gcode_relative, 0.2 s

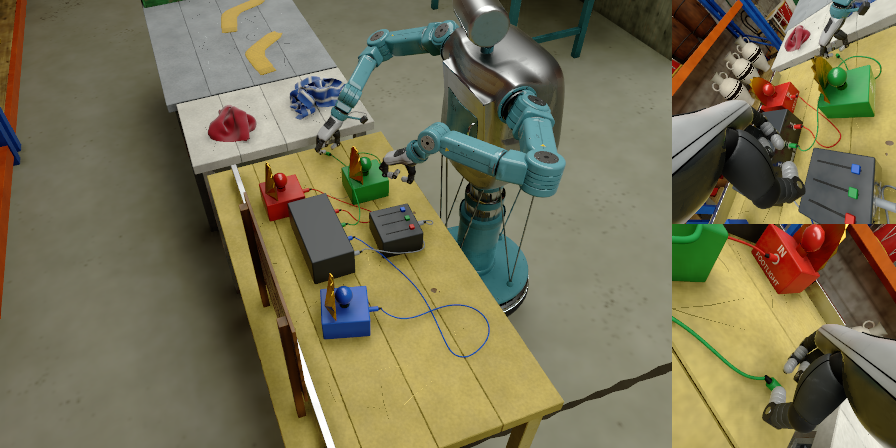R 521 -263 821, 5 -8 -100, 96 30 2, 12, tips 17 27 106, 18 65 107, 6 44 74. L 450 204 1033, 0 0 -100, -71 71 0, 11, tips 18 -28 106, 17 -65 108, 7 -44 74. Base. Camera 972 1372 2159, -19 -68 -71, -94 32 -6

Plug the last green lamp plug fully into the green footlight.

T1 G91 G1 X0.2 Y-0.9 Z-15.7 A0.4 B-0.1 C-0.2 S12.0
T1 M100 (thumb) 0.5 1.1 -0.2
T1 M100 (index) 0.0 -0.2 -0.6
T2 G91 G1 X0.0 Y0.0 Z0.0 A0.0 B0.0 C0.0 S11.1
